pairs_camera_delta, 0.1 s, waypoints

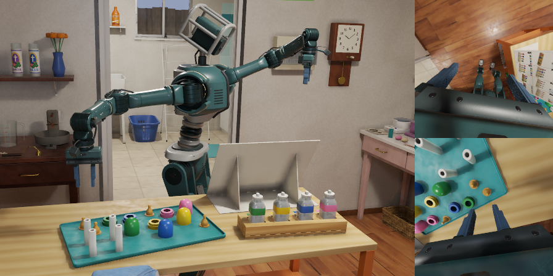R -407 151 1456, -2 97 25, -99 2 -17, 38. L 469 -274 2063, -3 97 25, -29 23 -93, 110. Base. Camera 689, 3 -97 -25

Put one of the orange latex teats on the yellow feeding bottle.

R: position x=-12 y=+67 z=+14 rotation rx=-0.1 ry=-0.2 rz=+0.4 | L: position x=+0 y=+1 z=+1 | base forward=+0 left=+0 turn_left=+0.0
